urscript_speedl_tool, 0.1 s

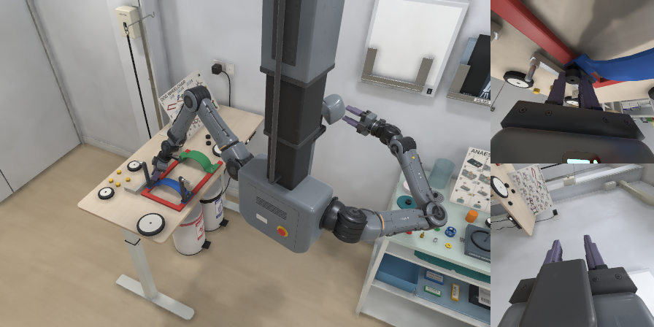R 446 893 1354, -71 -6 70, 6 -100 -3, 44. L -480 1291 1381, -50 86 -9, 18 1 -98, 27. Base. Camera 2228, 0 66 75, 100 1 0

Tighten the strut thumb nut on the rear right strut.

speedl(in_tool([0.000, 0.000, 0.000, 0.00, 0.00, 0.00]), a=5) # right
rq_move(135) # right
speedl(in_tool([0.003, -0.003, -0.002, 0.47, -0.01, 0.81]), a=5) # left
rq_move(140) # left
set_base([0.000, 0.000, 0.00])
